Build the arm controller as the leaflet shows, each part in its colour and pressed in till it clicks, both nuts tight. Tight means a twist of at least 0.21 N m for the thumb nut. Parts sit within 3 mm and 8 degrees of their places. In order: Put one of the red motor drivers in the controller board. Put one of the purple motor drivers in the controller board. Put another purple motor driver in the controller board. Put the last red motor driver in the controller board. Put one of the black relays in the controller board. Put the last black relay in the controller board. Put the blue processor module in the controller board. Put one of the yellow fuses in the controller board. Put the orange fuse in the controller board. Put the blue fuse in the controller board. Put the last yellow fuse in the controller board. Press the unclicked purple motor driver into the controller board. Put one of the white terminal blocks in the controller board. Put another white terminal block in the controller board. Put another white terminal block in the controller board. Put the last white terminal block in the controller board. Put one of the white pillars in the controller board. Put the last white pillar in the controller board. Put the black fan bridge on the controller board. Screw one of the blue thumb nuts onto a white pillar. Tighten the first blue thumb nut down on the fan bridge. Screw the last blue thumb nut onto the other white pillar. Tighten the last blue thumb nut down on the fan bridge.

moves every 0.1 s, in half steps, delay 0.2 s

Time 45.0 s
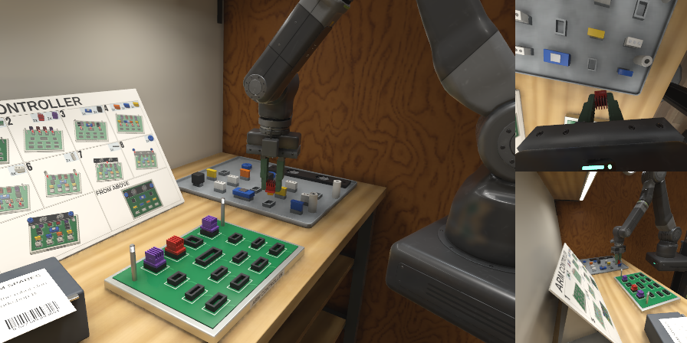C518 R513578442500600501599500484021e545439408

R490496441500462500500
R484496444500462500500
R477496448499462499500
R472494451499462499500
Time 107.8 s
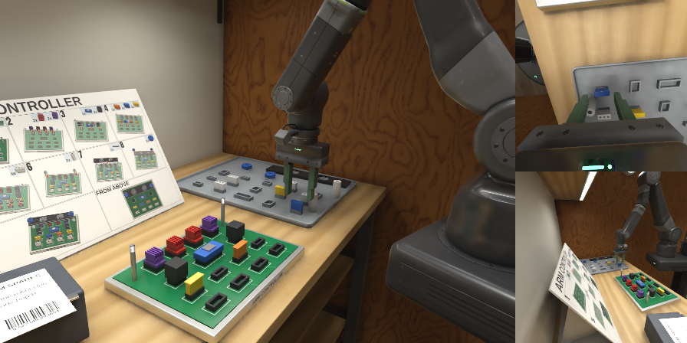C518 R529584452500600499415500553047e548441419

R501516499
R501532499
R499536499
R499530499
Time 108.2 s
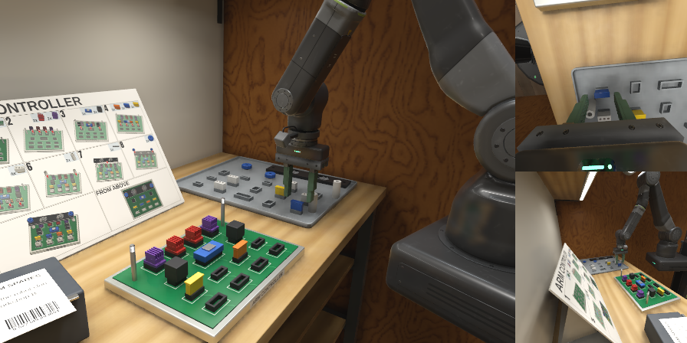C518 R529587452500600499415500553047e545443421

R500518500
hold
hold
R501498499501500501460
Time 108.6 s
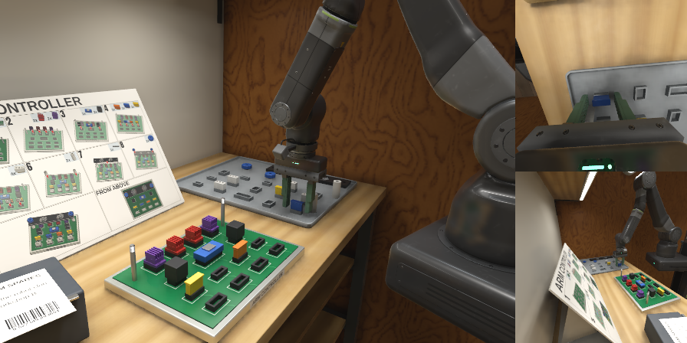C518 R529592452500600499415501553047e542446423

R501500499501500501460
R501498499500500500460
R501498499
hold
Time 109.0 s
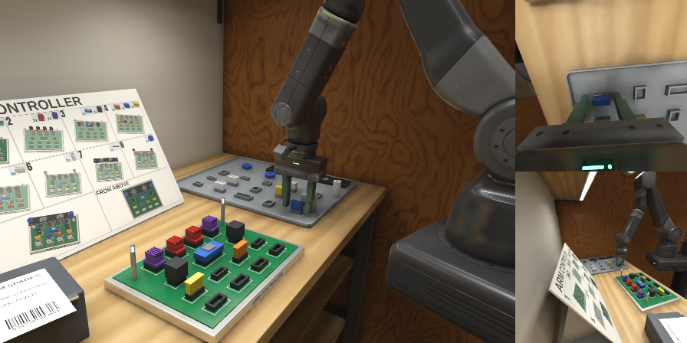C518 R529592452500600500415500553047e542446423

R501500499500500500469
hold
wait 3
R501486499
R501470499
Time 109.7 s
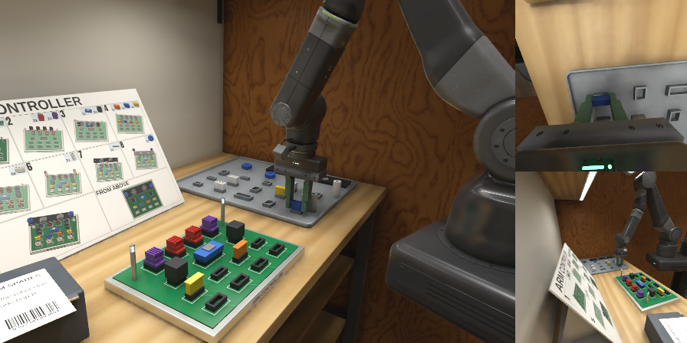C518 R529591452500600500415500553030e542446423

R497452492
R494442483500502500500
R486452471500516500500
R480470460500530500500
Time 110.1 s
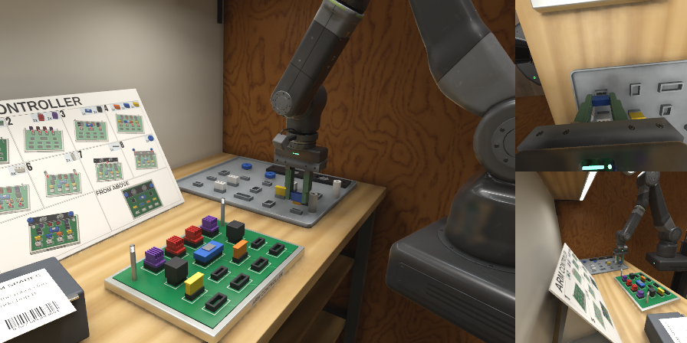C518 R528583450500600500416500554030e548440417

R474484448500538500500
R470490441500538500500
R467494439499538501500
R467496439499538501500
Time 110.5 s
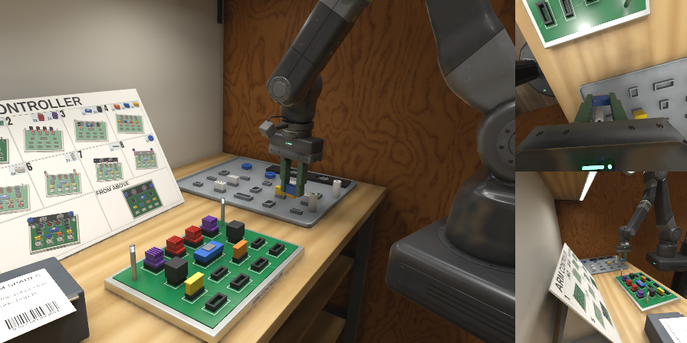C518 R522578440500600500432500573030e548437408

R469496440499538501500
R469496440500538500500
R469494440500538500500
R469494440499538501500
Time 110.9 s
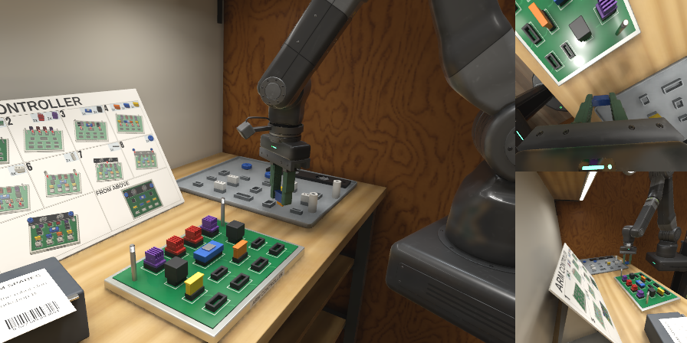C518 R515578427500600501455499589030e546436400

R469494440499540501500
R469496440497540500500
R469496440497538500500
R469496440499538501500
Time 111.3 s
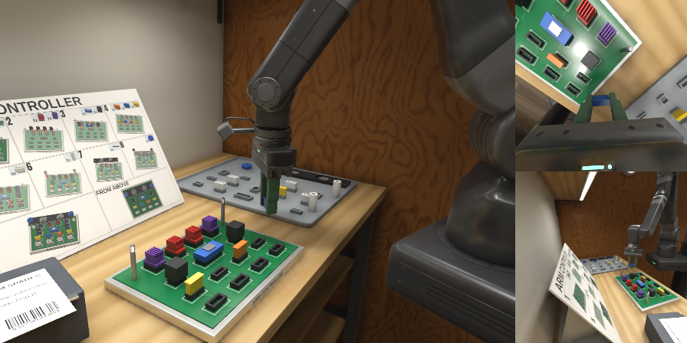C518 R508577414500600500482500598030e544436392

R470494439500538500500
R470494439500538500500
R469494440499538501500
R469496440499538501500
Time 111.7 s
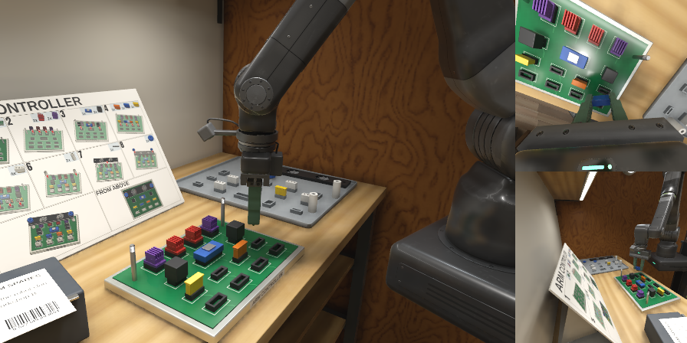C518 R500576400500600501514499599030e543436384

R469496440499538501500
R469496443500538500500
R472500448499538499500
R476510455497536500500
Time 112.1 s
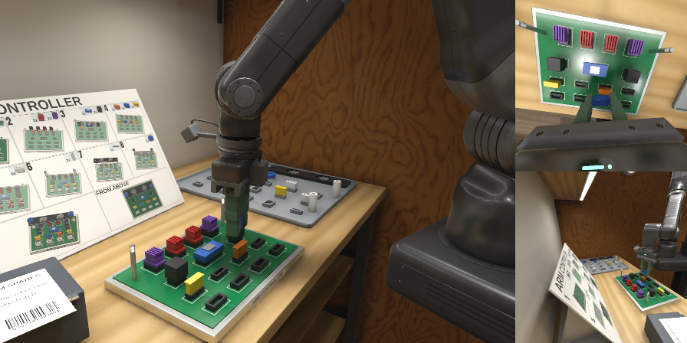C518 R494575389500600501538499593030e541437377

R484528468499522501500
R492542479
R497530492
hold
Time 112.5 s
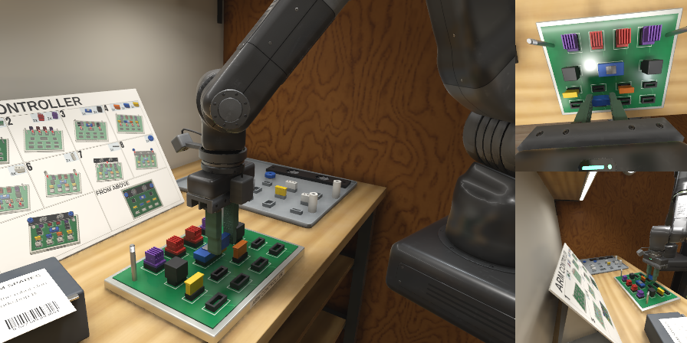C518 R490581381500600500553500585030e535442372

hold
hold
hold
hold
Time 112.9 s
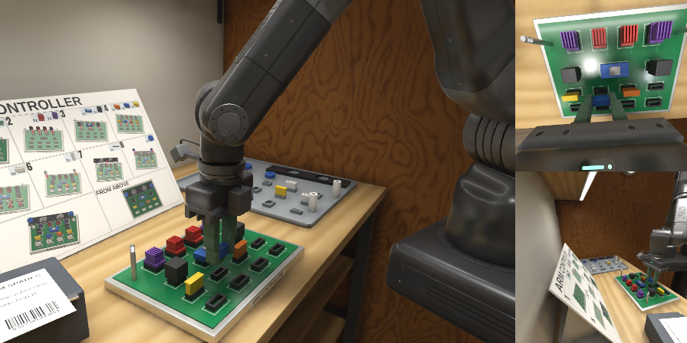C518 R490582381500600500553500585030e534443372

R501500501
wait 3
R501512501
R500524500
R500526500
R500520500
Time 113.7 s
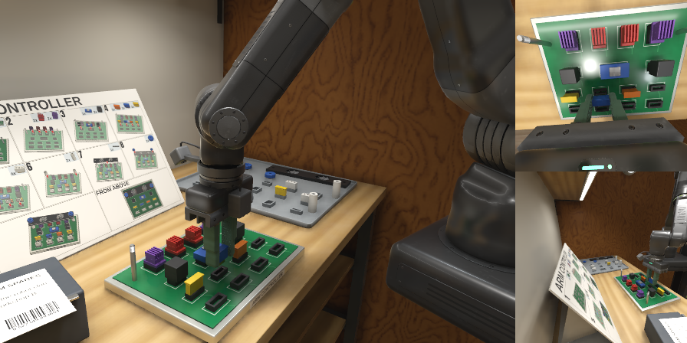C518 R489585381500600500553500585030e532444372

R501518501
R501522501
hold
hold
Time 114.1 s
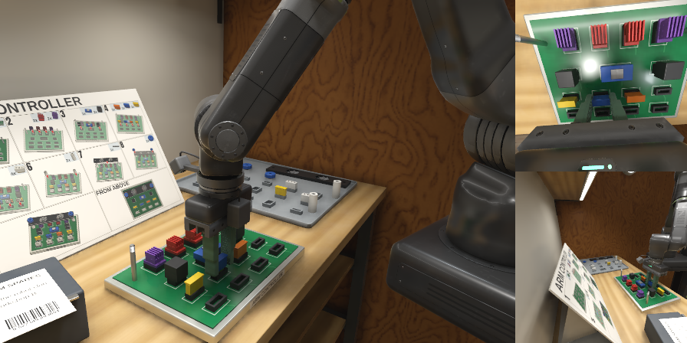C518 R489588381500600500553500585031e530446371

R503506500
R503502500
R503498500
R501496501
hold
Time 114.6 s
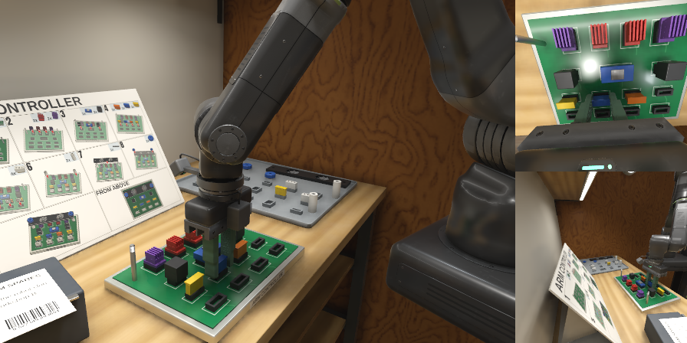C518 R489588381500600500553500585030e530446371

hold
R503496500500502500513
hold
hold
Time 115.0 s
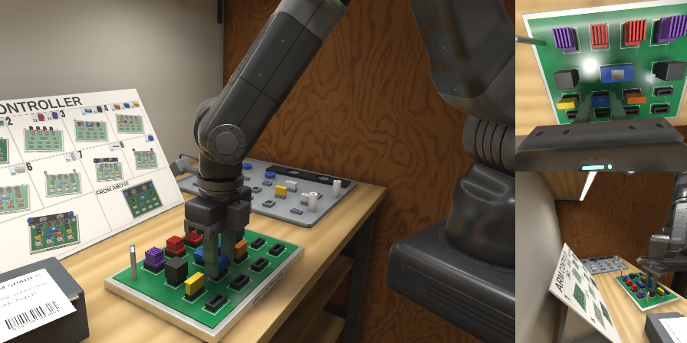C518 R489588381500600500553500585030e530446371

hold
R501498501
hold
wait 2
R503478500
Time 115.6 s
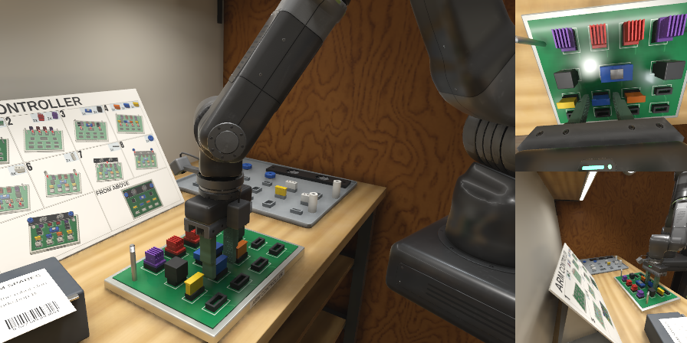C518 R489587381500600500553500585043e530446371

R504458504
R512446517500506500500
R519448532500516500504
R530466547500526500500
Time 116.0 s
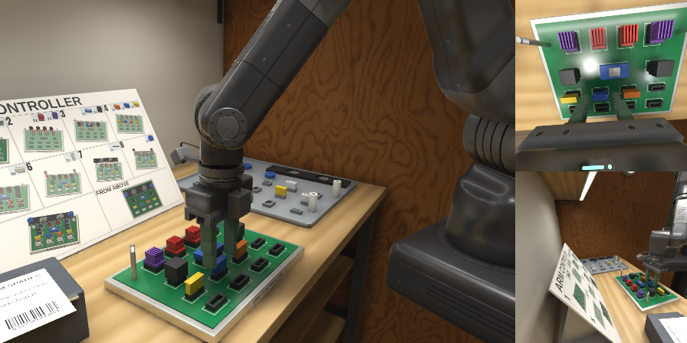C518 R490580382500600500555500584043e536441373

R537486557500532500500
R539498564500536500500
R539502567500536500500
R540504568500536500500
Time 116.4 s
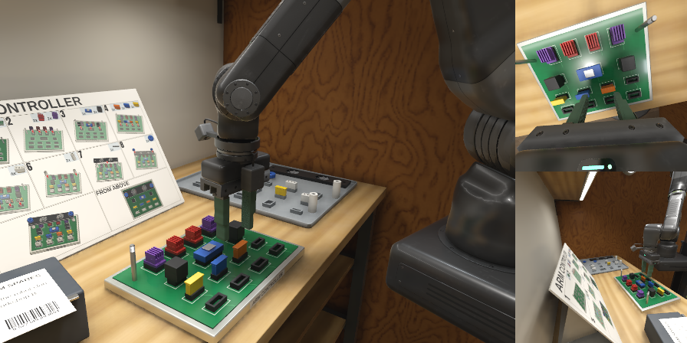C518 R497576394500600500572500570047e541437380

R540502568501536499500
R539502567503536500500
R537502568501536501500
R536502570500536500500
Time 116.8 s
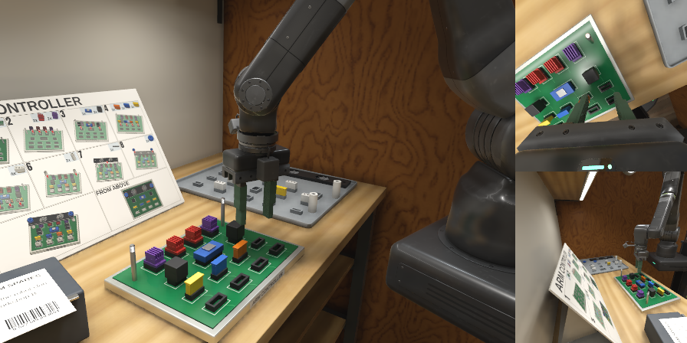C518 R505577408500600500588500548047e543436388

R532502571500536500500
R528502573501536499500
R528502576501536499500
R525502579501536501500
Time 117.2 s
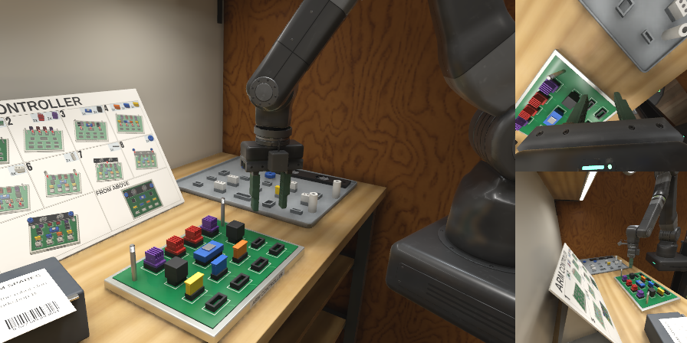C518 R511577423500600500597500523047e545436397

R524502580501536501500
R521502580500536500500
R518502583501536499500
R515502583501536499500
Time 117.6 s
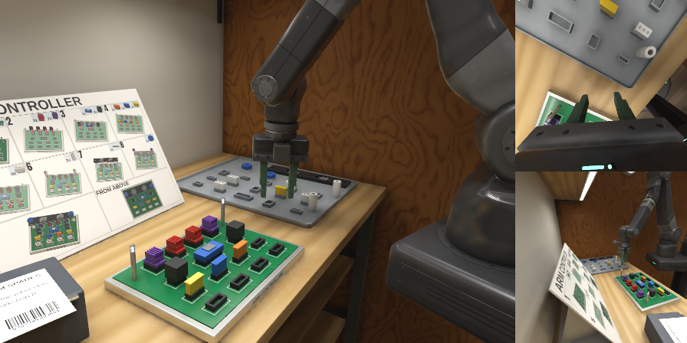C518 R516578443500600499600500493047e546438408

R515502583500536500500
R514502582501536501500
R514502582503536500500
R514504582501536499500
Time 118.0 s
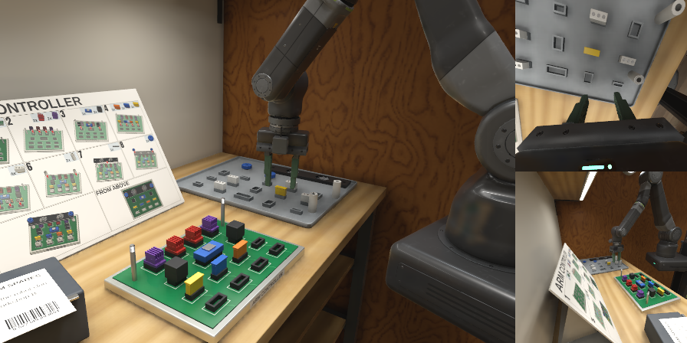C518 R519579458500600500595500469047e547441419

R512506577500534500500
R509518552500524500500
R506528525
R503522508503504500500
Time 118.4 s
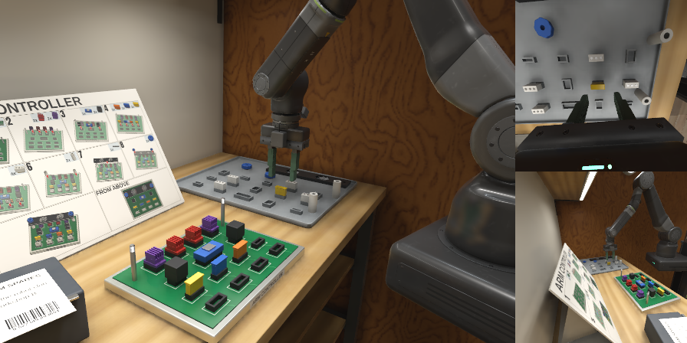C518 R521581474500600499585500448047e547446429

hold
hold
hold
hold
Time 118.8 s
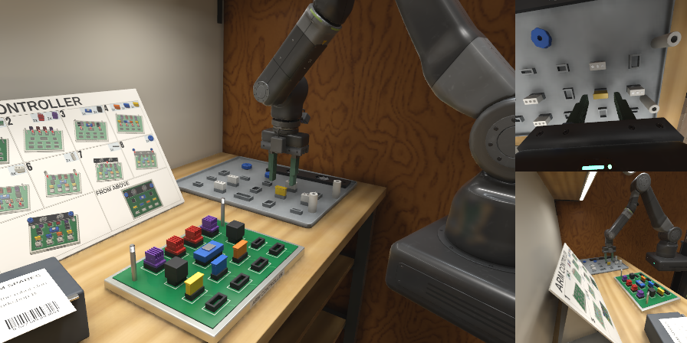C518 R521584475500600500585500447047e546448430

hold
R500516497
R500530497
R499536499
R499532499
R500518497
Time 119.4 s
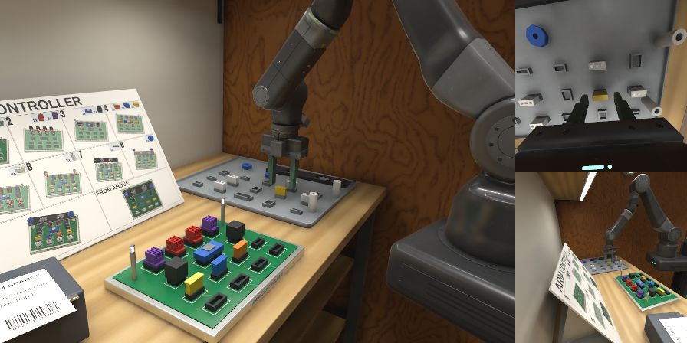C518 R521588475500600500585500447047e543451433

hold
hold
R501500499500500500460
R501500499500500500460
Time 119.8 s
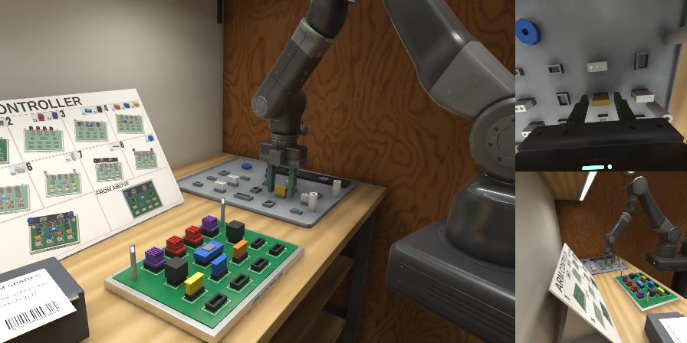C518 R521591475500600500585500447047e542452433

R501498499500500500460
hold
hold
R501500499500500500470
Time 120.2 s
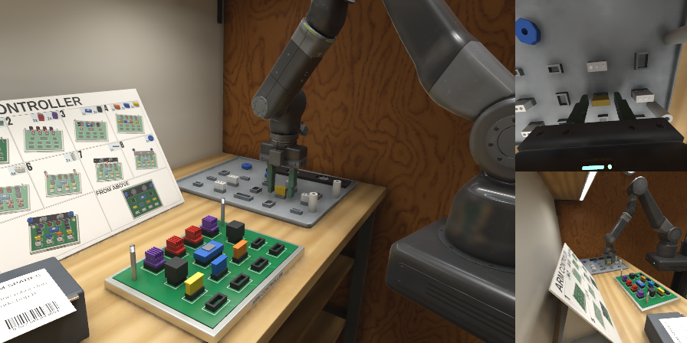C518 R521591474500600500585500447039e542452433

hold
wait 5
R500486500
R501470499
R500452492
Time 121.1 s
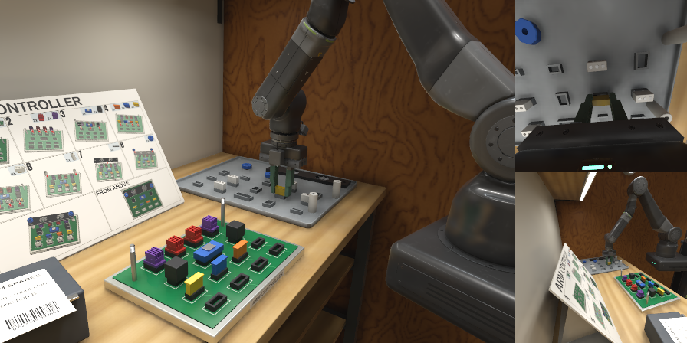C518 R521591474500600500585500447030e542452433

R498442482500496500500
R495452470500484500500
R492468462500470500500
R490484452500462500500
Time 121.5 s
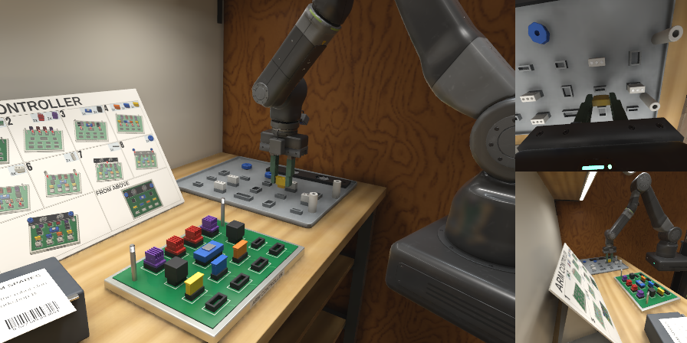C518 R520581472500600501586500449030e547445427

R490490447500460500500
R488494442499462501500
R488494442499462501500
R488496442500462500500
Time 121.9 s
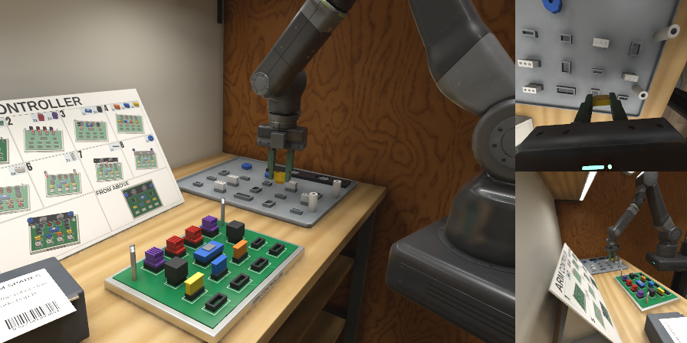C518 R517578460500600501597500477030e547441419

R490496441499462499500
R490494441499462499500
R490494441500462500500
R488494442499462501500
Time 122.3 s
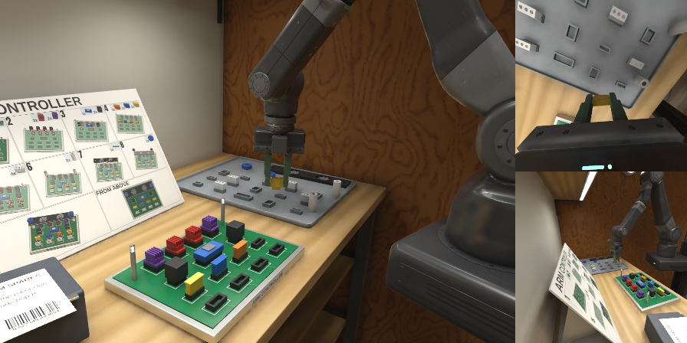C518 R515577450500600500600500502030e546439412

R488496442499462501500
R488494442500462500500
R490494441500462500500
R490494441500462500500
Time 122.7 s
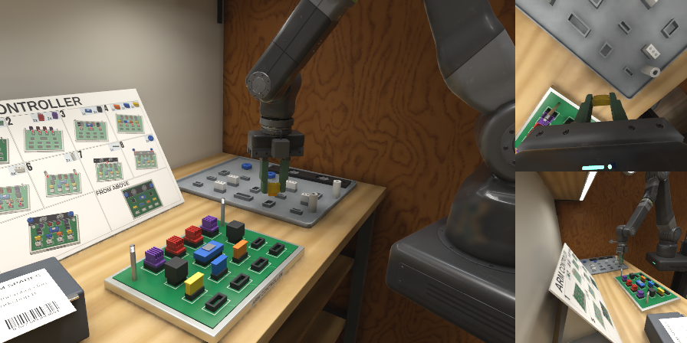C518 R512577437500600500595500530030e546437404

R488496442499462501500
R488496442499462501500
R488494442500462500500
R488494442500462500500
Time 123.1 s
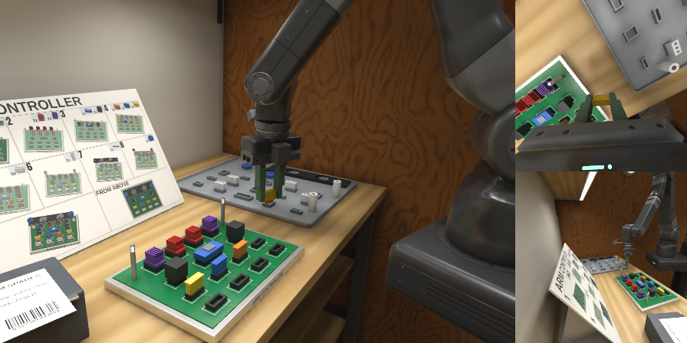C518 R510576425500600500583500556030e545436397

R490496444500462500500
R490502449500462500500
R492510456497466500500
R496528469497478500500
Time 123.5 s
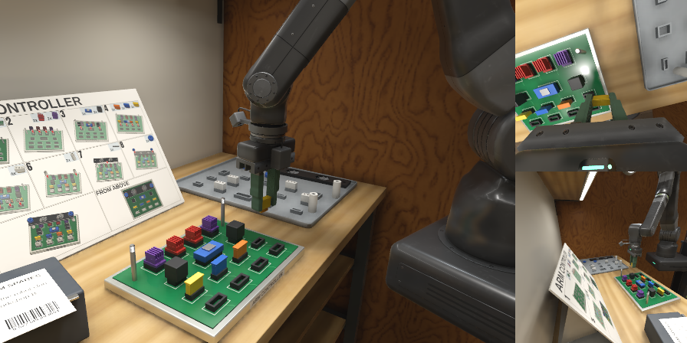C518 R507575413500600501564499577030e545435389

R498542482
R500530492
R500510497
hold
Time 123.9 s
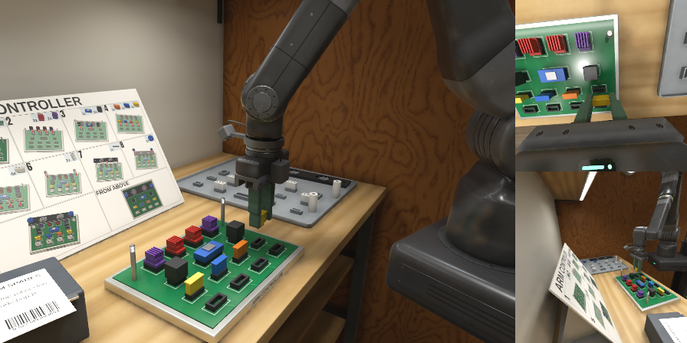C518 R506581407500600500553500585030e539439388

hold
R501512499
R500524497
R500526497
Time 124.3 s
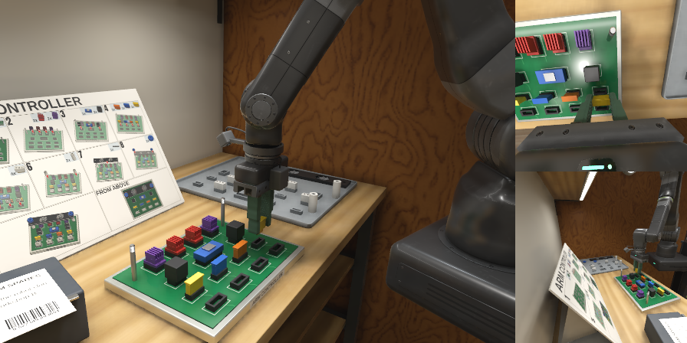C518 R505582407500600500553500585030e538439388

R500520500
R503518500
R503522500
hold
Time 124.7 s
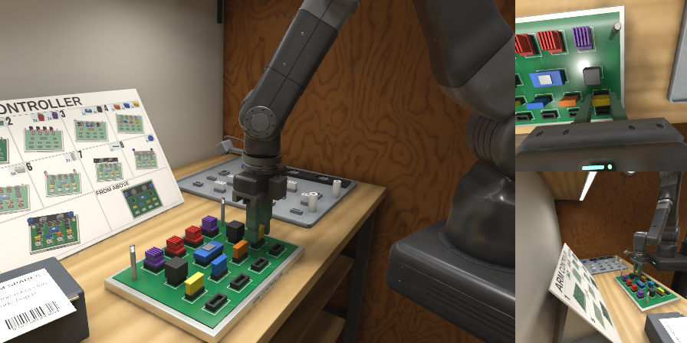C518 R505586406500600500553500585030e534442388

hold
R503506500
R503502500
R503498500
R503496500
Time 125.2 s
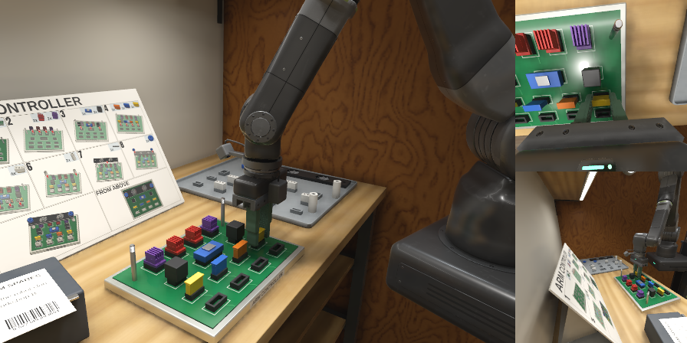C518 R505588406500600500553500585030e533443388

hold
hold
R503496500500500500513
hold
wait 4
